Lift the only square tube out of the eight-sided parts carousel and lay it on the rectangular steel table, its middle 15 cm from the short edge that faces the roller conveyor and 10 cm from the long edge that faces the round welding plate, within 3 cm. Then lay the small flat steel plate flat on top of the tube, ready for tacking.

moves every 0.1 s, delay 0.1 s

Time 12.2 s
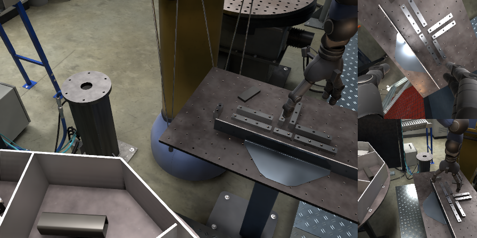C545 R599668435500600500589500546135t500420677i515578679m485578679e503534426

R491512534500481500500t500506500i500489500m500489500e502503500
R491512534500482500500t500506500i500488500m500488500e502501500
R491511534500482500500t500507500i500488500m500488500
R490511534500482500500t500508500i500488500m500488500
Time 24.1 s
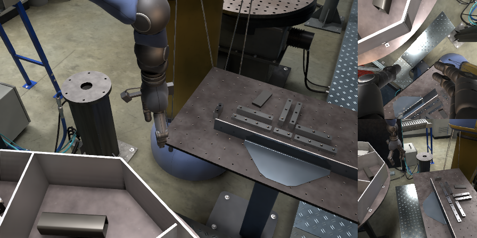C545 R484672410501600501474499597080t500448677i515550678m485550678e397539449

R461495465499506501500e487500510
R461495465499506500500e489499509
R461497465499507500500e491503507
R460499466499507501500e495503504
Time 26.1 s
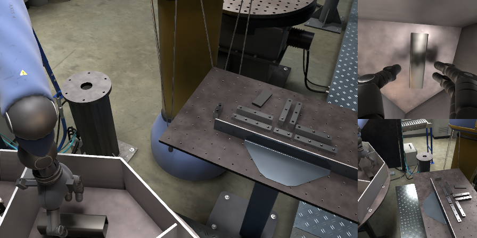C545 R429700359500600500504500600080t500448677i515550678m485550678e397557448

hold
hold
hold
R501497502
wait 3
R499503501
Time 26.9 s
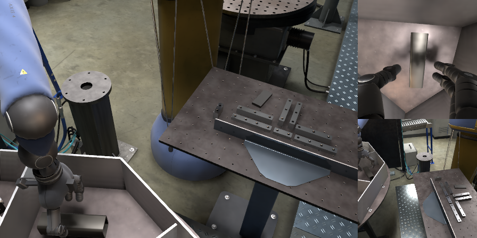C545 R429699359500600500504500600080t500448677i515550678m485550678e397557449

R498508501
R498516502
R499522502
R500521502
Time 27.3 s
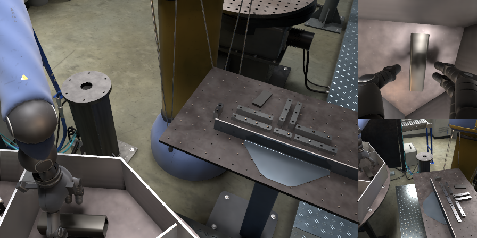C545 R428704359500600500504500600080t500448677i515550678m485550678e398559448

R500517502
R500512502
R500508502
R500503502
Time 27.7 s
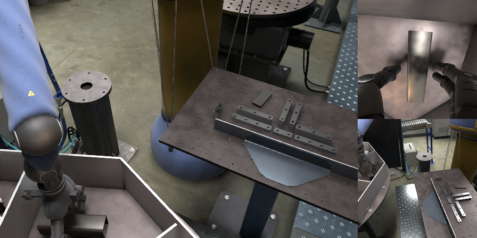C545 R428712359500600500504499600080t500448677i515550678m485550678e400564447

R501500501
R501498501
Rt500504500i500496500m500496500
Rt500505500i500495500m500495500
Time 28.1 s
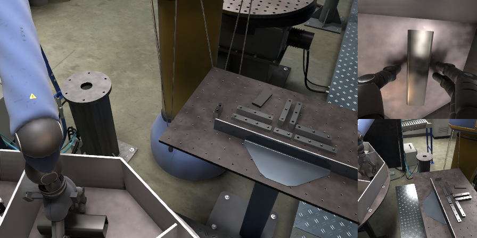C545 R428714359500600500504500600080t500448677i515550678m485550678e400565446

Rt500505500i500495500m500495500
Rt500505500i500495500m500495500
Rt500505500i500495500m500495500
Rt500505500i500495500m500495500
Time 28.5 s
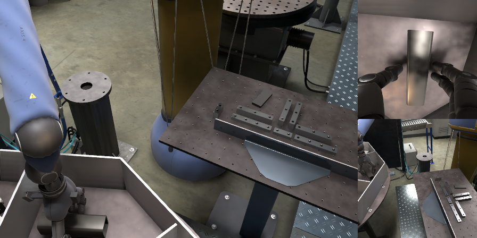C545 R428714360500600500504500600069t500453677i515545678m485545678e400565447

Rt500505500i500495500m500495500
Rt500505500i500495500m500495500
Rt500505500i500495500m500495500
Rt500506500i500495500m500495500
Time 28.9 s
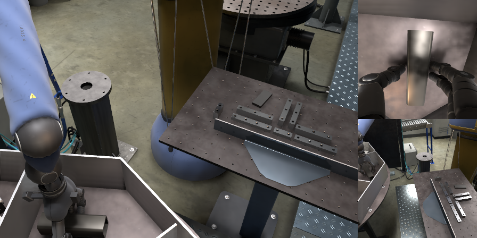C545 R428714360500600500504500600057t500460677i515539678m485539678e400565447

Rt500506500i500495500m500495500
Rt500506500i500495500m500495500
Rt500501500i500499500m500499500
Rt500509497i500493498m500493498
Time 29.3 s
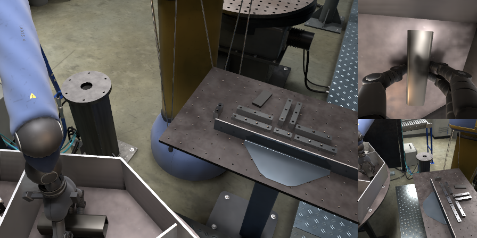C545 R428714360500600500504500600047t500465677i515535679m485535678e400565447

Rt500518494i500487496m500487496
Rt500524492i500482495m500482495
hold
Ri500482495m500482495
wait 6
R500491502
R500484502
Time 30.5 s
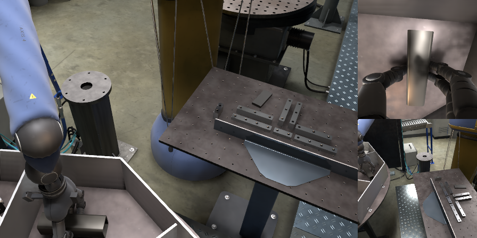C545 R428714360500600500504500600044t500467676i515534678m485533678e400565446

R501474501
R501466501e498485500
R501453501
R501445501
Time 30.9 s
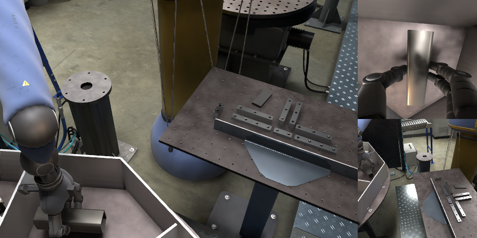C545 R428704360500600500504500600044t500467676i515534678m485533678e397560448

R501443501
R501445502
R504445504
R508447509e495480505
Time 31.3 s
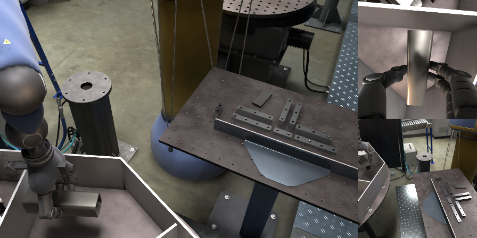C545 R428681360500600499504501600044t500467676i515534678m485533678e391550453

R515457517e494483506
R519469523e495491505
R517482521e497498503
R512489513e500500500
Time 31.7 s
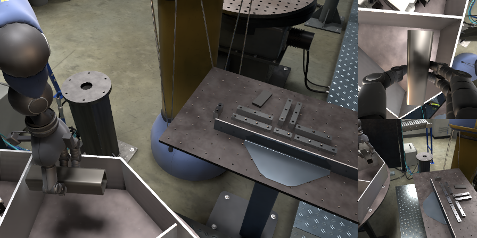C545 R434667367500600499504501600044t500467676i515534678m485534678e386543457

R505494507e502500498
Re504500496
R501496502500500500500
hold
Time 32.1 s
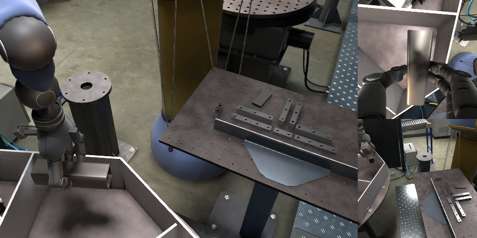C545 R436666369500600500504500600044t500467676i515534678m485533678e385542458

R501494502
R501494502
R505495507500499500500
R510495513500498500500
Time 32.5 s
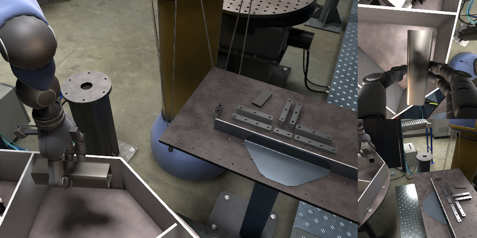C545 R436666370500600500504500600044t500467676i515534678m485533678e385542458

R518495523500496500500
R526494532500494500500
R532494539500492500500e495499505
R534494542500492500500e496498504
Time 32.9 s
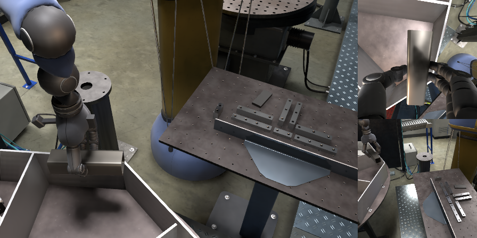C545 R445666380500600499497501600044t500467676i515534678m485533678e382542460

R535495544501492500500e498500502
R535496543501492499500e499501501
R535498543501492499500e501502499
R534498543501491500500e504501496
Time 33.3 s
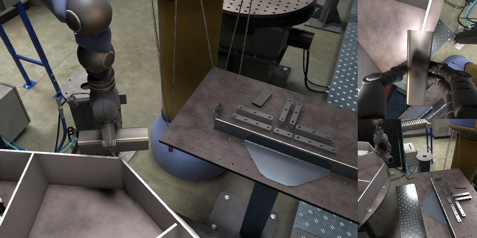C545 R460666399500600499485501599044t500467676i515534678m485533678e381542462

R535500543501491500500e506501494
R535501543501492499500e508502493
R535502543501492499500e510502491
R534503543501492499500e513502489
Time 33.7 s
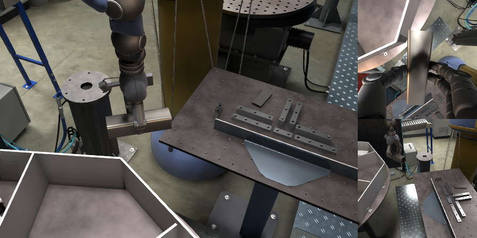C545 R474668417500600499472500596044t500467676i515534678m485533678e384542459

R534505543501492500500e516503486
R534506543501492500500e519504484
R535507542501492499500e520505484
R535508542500491499500e524506482
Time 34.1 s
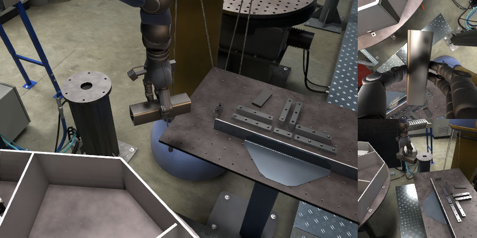C545 R489671435500600500461500592044t500467676i515534678m485533678e392543453

R533509543500491500500e527508480
R533508542501492500500e531508479
R533510542501492499500e533511480
R534510542501492499500e538514479
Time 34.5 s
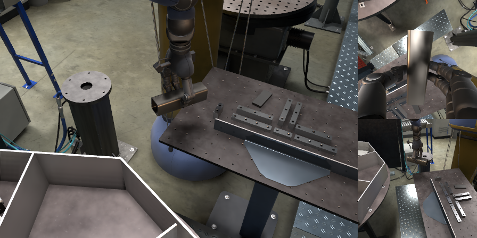C545 R502676451499600500451500587044t500467676i515534678m485533678e406545442

R534509543500492499500e542515478
R534509543500492499500e546513478
R533509542501492500500
R533509542501492500500
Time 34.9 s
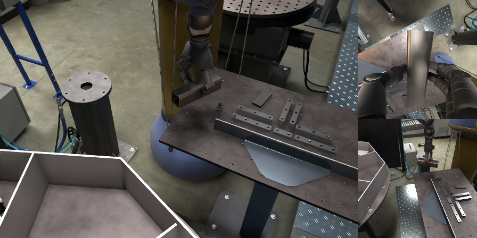C545 R518683471500600500439500580044t500467676i515534678m485533678e427551432

R534509541500492499500
R533509542500492499500
R533509543501492500500e562519491
R534509543501491500500
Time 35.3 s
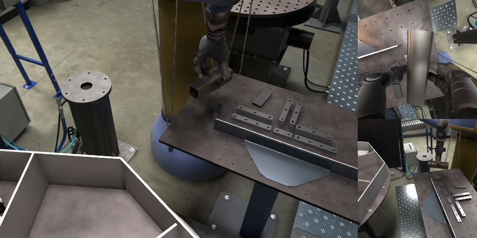C545 R532689489500600500430500572044t500467676i515534678m485533678e454561425

R534510542500491500500
R533510542500492500500
R533510542500492499500e563522507
R532512541500492499500e560524511
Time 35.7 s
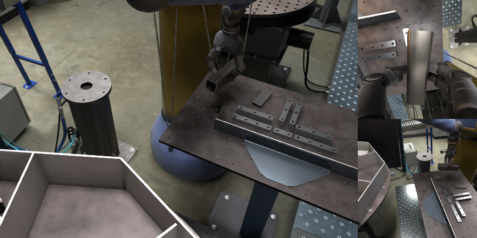C545 R547695507500600500422500562044t500467676i515534678m485533678e486571424

R529521536500493500500e551530514
R524530531501494500500e536534515
R515533521501496500500e517534513
R508532511e500530508
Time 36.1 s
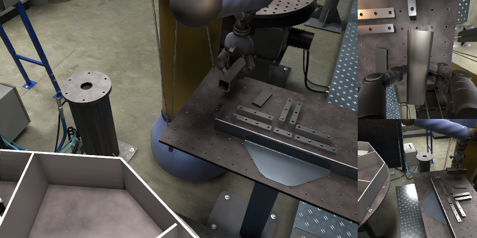C545 R558707521499600500416499554044t500467676i515534678m485533678e511584430

R502524504500500499500e492520504
R500514501e491512502
R500508501e492507501
R501506500e492506501
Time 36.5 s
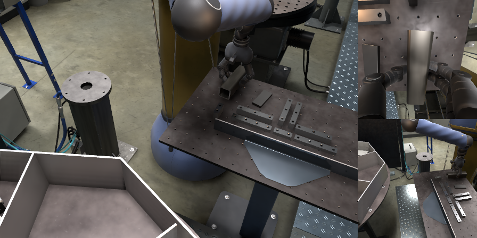C545 R559718522500600500415500553044t500467676i515534678m485533678e512595434

R501502501e494503500
Re496501500
hold
hold
R501503501t500517495i500486497m500486497
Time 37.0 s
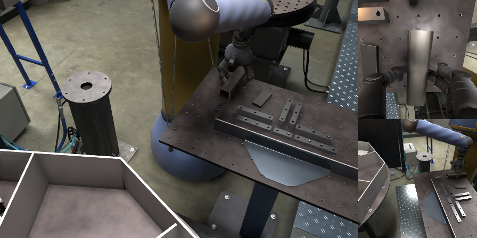C545 R559719522500600500415500553044t500467676i515534678m485533677e511596434

Rt500511499i500492500m500492500
Rt500487507i500512505m500512505
R500503501t500457505i500533505m500533505
Rt500450501i500549500m500550500
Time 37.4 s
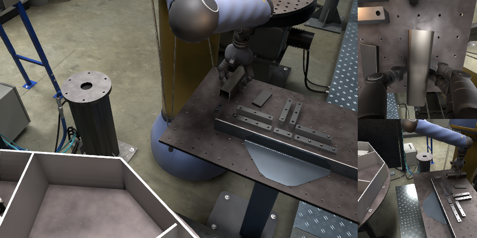C545 R559720522500600500415500553056t500461681i515540681m485540681e511597434

Rt500459495
Rt500479495i500522496
Rt500489497i500512497m500511497
Rt500495498i500507498
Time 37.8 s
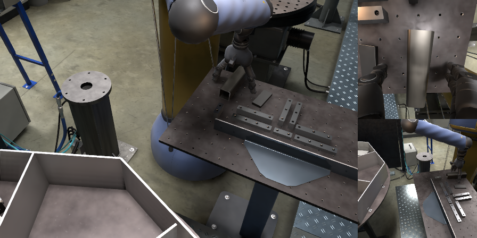C545 R559720522500600500415500553151t500412678i515585680m485585680e510597434

R501498501t500502499i500499499m500499499
R501493501t500511499i500489499m500490499
R501487501t500511499m500490499
R503476499t500510499i500491499m500490499
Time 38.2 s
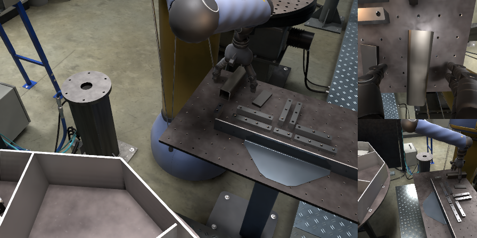C545 R559718522500600500415500553142t500417677i515581679m485581679e511596434

R508467496500502500500t500507500i500490500m500489500e507471494
R519468488500503501500t500507500i500489500m500488500
R531476480500503501500t500506500i500489500m500488500
R538487476500503500500t500506500i500489500m500489500
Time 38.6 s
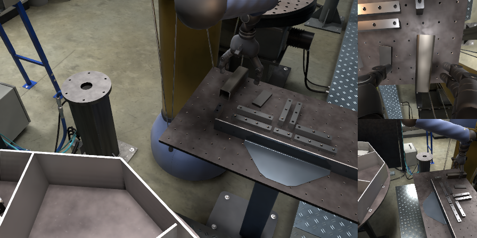C545 R565706518500600500417500556119t500427677i515569678m485568678e514586431

R540498474500503500500t500507500i500489500m500488500
R537509475499503500500t500508500i500488500m500488500
R533516479499502500500t500508500i500488500m500488500
R524522486t500509500i500488498m500488496
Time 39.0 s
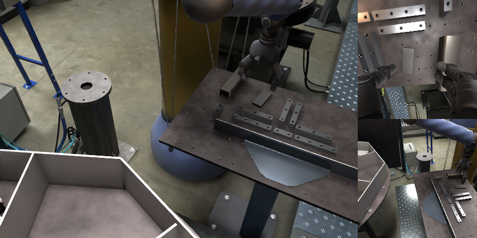C545 R581707507499600500419499559096t500436677i515555678m485554678e517582431

R514524492500501499500t500509500i500488492m500488490
R506520497t500509499i500488486m500488484e498512503
R502514499t500509500i500495493m500496493
Rt500511493i500496492m500497493
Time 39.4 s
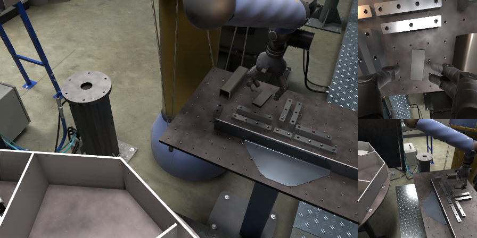C545 R587716503499600500420499560069t500446676i515538668m485537665e519587433

R500501502t500512489i500498495m500499497
R501499502t500512485
Rt500509495i500497498m500497498
Rt500499501i500500499m500500499
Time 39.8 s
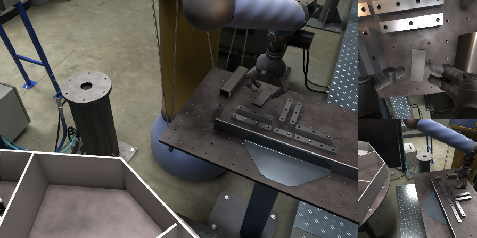C545 R587718503500600500420500560051t500462664i515536662m485535662e519588433

R500499501t500500498
R500500501t500502499i500497499m500498500
R500501501t500508497i500493498m500493498
Rt500500497i500501500m500501500
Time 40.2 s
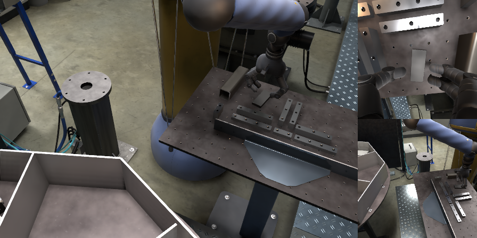C545 R587718503500600500420500560047t500464663i515534661m485534661e519588433

Rm500503501
hold
hold
R500503501
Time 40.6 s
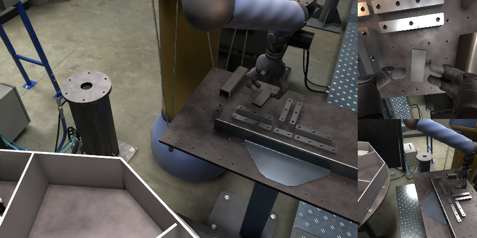C545 R587718503500600500420500560049t500464660i515535661m485535661e518589433

R500507501
R499512501500501500500
R499515501
R500514501499501500500
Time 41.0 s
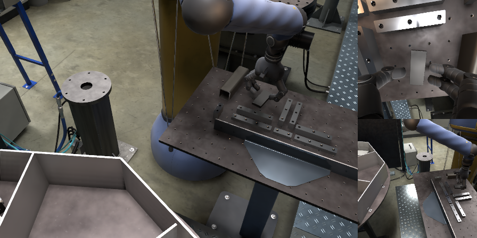C545 R586722503500600500421500561049t500463660i515535661m485535661e518591434

R501510501t500504499i500496499m500496499
R501507501t500502499i500498499m500499499
R500507501500500500500t500506498i500495499m500495499
R500507501t500500499i500498499m500500499
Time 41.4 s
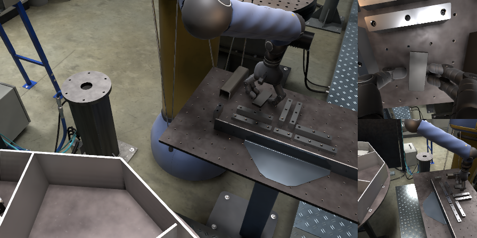C545 R586727503500600500421500561045t500466659i515533660m485533661e518595435

R500507501t500501500i500498500m500498500
R501505501
Rt500505501i500497501m500497501
Ri500496501m500496501
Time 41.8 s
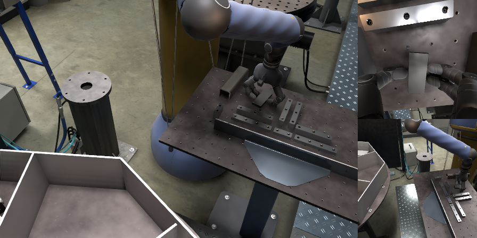C545 R586729503500600500421500561041t500468658i515531659m485531659e518596436

Ri500496501m500496501
Rt500501500i500499500m500499500
Rt500505498i500495499m500495499
Rt500511495i500491497m500491497
Rt500512495i500490497m500490497
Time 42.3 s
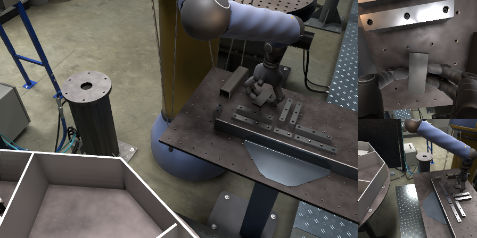C545 R586729503500600500421500561036t500471657i515529659m485529659e518596436

Ri500489497m500490497
R500499502
R500496502
R500491501t500512496
R500484501
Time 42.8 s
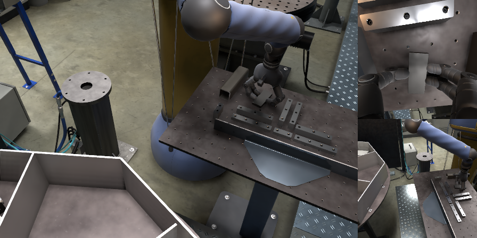C545 R586729503500600500421500561034t500471657i515528659m485528659e518596436

R501474502
R500465502e501476493
R497464504e501474493
R493469506
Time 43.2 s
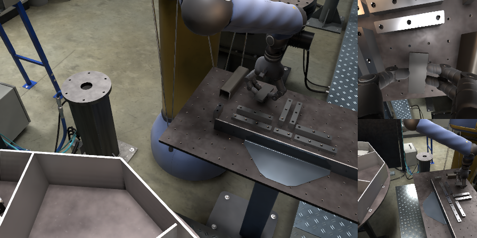C545 R586719503500600500421500561034t500472658i515528659m485529659e518590434

R491480507
R492490507
R495496505
hold
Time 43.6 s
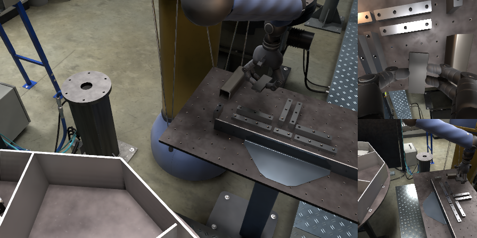C545 R583710506500600500421501561034t500472658i515528659m485529659e517584432

hold
hold
hold
R496498504
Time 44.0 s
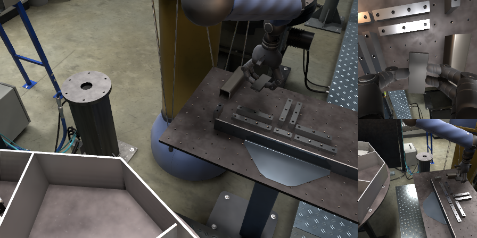C545 R582710506500600500421500561034t500472658i515528659m485529659e517584432

R490498508500499500500
R481498514500497500500
R472498520500496500500
R466497526500496500500
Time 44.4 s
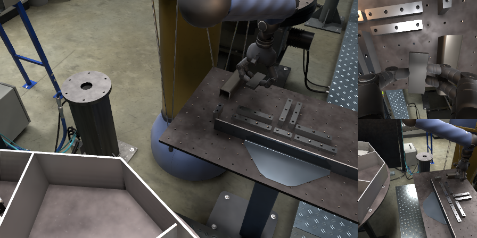C545 R576710510500600500419500559034t500472658i515528659m485528659e516585432

R463498528500495501500
R468504524500496501500e494510501
R476510518500497500500e492513502
R487512510e492512502
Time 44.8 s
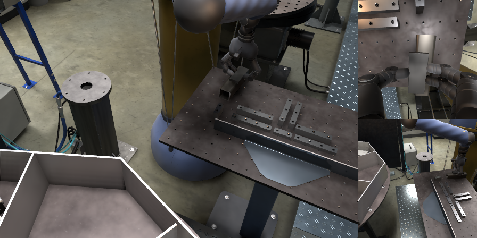C545 R562710520500600500416500555034t500472658i515528659m485529659e513589432

R496511504500499501500
R500509501
R501507501
hold
